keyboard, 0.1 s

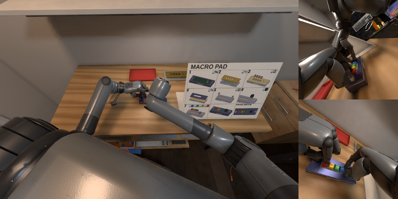R 48 545 397, 0 100 0, 21 0 98, 0, tips 17 38 123, 24 55 124, 6 44 71, -13 41 65. L -23 550 404, 59 80 10, -79 60 -13, 0, tips 23 -44 81, 23 -42 122, 6 -44 75, -13 -41 67. Head 22 56. Camera 595, 0 83 56, 100 0 0

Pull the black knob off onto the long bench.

R> r1 thumb 0 -2 0 index 0 1 0 L> a3 r4
